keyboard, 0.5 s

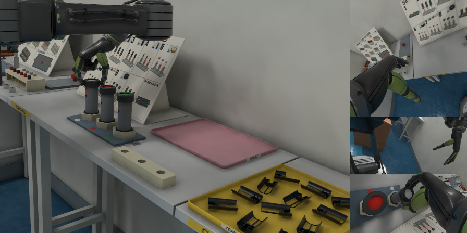R -235 295 1219, 0 100 0, -100 0 -3, 44, tips 15 16 124, 24 75 126, 6 76 125, -10 40 67, -21 39 60. L -551 240 1318, 1 100 0, -46 0 -89, 96, tips 15 12 123, 21 -106 124, 4 -106 125, -13 -107 122, -28 -104 102. Base. Camera 422, 2 31 95, 100 -7 0

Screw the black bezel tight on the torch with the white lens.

R> d1 f1 e46 x18 thumb 1 16 -3 index -1 -7 -1 middle -1 -8 -2 ring 0 0 -4 little 1 1 -4 L> d1
